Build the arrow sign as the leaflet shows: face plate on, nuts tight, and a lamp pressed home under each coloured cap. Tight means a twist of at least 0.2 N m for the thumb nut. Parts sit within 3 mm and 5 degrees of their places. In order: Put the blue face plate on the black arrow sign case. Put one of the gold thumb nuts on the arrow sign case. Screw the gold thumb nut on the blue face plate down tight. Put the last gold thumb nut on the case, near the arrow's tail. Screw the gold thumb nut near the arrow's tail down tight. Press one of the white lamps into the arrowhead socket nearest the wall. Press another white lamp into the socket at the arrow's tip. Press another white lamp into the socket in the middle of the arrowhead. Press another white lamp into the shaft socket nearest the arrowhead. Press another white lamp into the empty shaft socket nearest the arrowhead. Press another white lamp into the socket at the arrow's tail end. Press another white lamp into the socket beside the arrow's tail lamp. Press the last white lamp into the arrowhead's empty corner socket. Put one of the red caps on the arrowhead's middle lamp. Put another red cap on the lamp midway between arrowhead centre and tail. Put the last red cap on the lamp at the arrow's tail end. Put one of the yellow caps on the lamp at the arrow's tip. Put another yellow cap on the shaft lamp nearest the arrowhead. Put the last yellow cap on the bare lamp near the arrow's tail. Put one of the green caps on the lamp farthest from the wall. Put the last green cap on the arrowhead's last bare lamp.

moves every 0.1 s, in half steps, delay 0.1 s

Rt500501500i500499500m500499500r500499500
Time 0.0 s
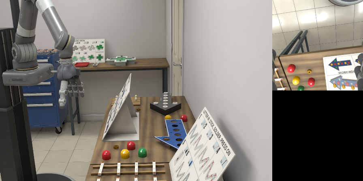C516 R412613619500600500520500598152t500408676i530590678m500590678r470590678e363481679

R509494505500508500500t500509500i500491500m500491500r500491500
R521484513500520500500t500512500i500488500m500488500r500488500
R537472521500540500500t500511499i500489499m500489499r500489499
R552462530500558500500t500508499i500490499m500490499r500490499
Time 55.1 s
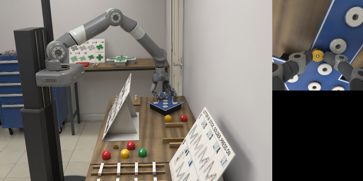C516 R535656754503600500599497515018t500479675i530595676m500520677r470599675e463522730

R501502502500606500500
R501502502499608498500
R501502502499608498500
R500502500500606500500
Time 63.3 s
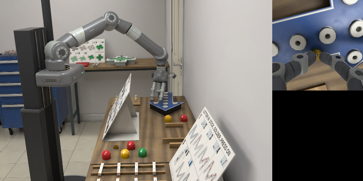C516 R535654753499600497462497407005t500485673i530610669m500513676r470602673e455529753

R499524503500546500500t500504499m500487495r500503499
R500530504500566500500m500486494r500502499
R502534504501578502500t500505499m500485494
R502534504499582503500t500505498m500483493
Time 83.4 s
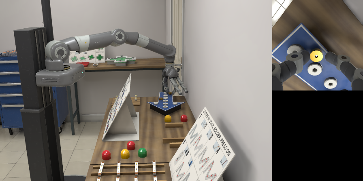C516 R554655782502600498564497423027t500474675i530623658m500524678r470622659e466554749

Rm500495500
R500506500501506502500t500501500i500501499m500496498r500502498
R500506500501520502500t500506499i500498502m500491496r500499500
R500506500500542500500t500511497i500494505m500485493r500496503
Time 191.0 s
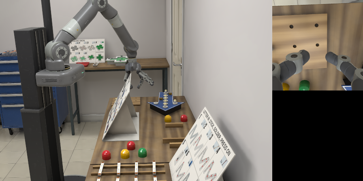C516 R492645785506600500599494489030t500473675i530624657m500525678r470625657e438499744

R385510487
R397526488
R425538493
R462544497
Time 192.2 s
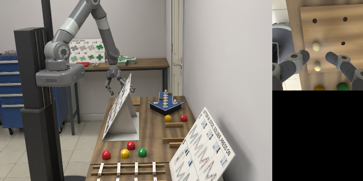C516 R458655782505600499599495489030t500473675i530624657m500525678r470625657e427496751

R500540500
R500536500
R500528500
R500518500
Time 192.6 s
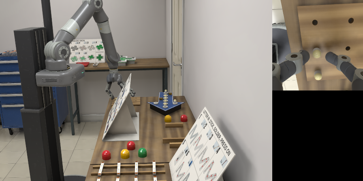C516 R458663782505600499599495489030t500473675i530624657m500525678r470625657e431502755

hold
Rt500499501
hold
hold
Rt500508500m500491500
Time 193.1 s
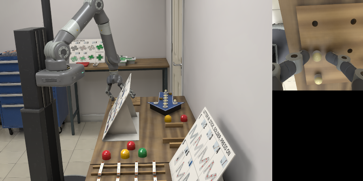C516 R458665782505600500599495489029t500473675i530624657m500525678r470625657e432503756

Rt500501500m500498500
R500504500t500506498i500496503m500491497r500496503
Rt500512496i500494505m500484494r500493506
Rt500515495i500492506m500479492r500493506
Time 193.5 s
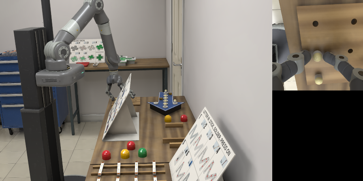C516 R458665782504600500599496489019t500476675i530622658m500518676r470622659e432503756

Ri500492506m500484494r500492506
R502486499i500492506m500484494r500492506
R502462499i500492505r500492506
R514442498i500492505r500492505e488460462
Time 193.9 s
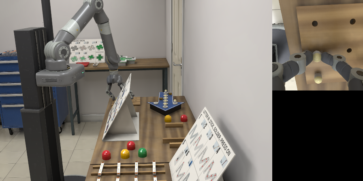C516 R458663782505600499599495489012t500480674i530613666m500515676r470613666e431503756

R535430496i500492505m500483493r500492505e496460450
R565438494i500493504r500492505e511474450
R591458493i500493504r500492505e530496459
R608478493i500493504r500493504e547516469
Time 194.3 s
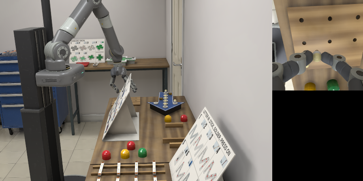C516 R468650781505600500599495489012t500480674i530604671m500515676r470604672e430495747

R619492492500500500500e557528475
R621498491i500495503
R622500491i500496502r500498500
R622500491
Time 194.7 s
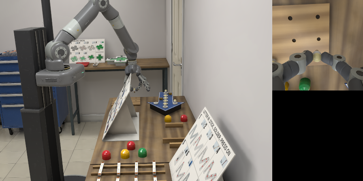C516 R494648779505600499599495489012t500480674i530597675m500515676r470598675e442500741

R621500491i500498501r500498501
R621500491
R621498491
R616500491
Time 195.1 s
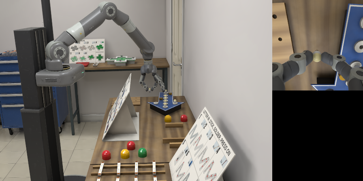C516 R518648778504600499599496489012t500480674i530595676m500515676r470596676e454512738

R612500493
R591506493
R561514495
R532514497
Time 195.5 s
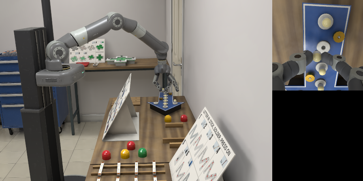C516 R541648776504600499599496489012t500480674i530595676m500515676r470596676e464528737

R513506499
hold
hold
R498502501
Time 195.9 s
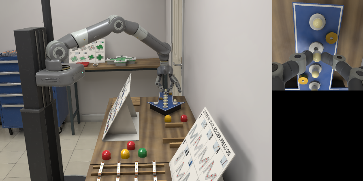C516 R546650775505600500599495489012t500480674i530595676m500515676r470596676e466532737

R499510503
R499518503
R500520500
R500518500
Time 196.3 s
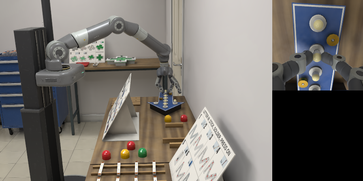C516 R546653776505600500599495489012t500480674i530595676m500515676r470596676e466533737

R500516500
R500514500
R500510500
hold
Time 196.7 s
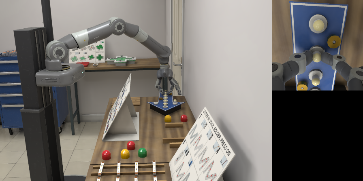C516 R546655776505600500599495489012t500480674i530595676m500515676r470596676e467535737

hold
R501500502
R501494502
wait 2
Rt500508498m500487495
Rt500503499m500495498
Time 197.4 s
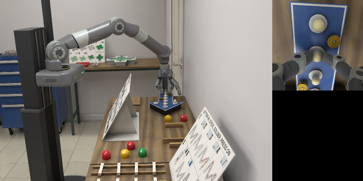C516 R546655776505600500599495489013t500479675i530595676m500515676r470596676e467535737

Rt500499500m500501500
R498496501500498500500t500498500m500502500
Rt500497500m500503500
R500494500t500497500m500503500
R499478498t500499500
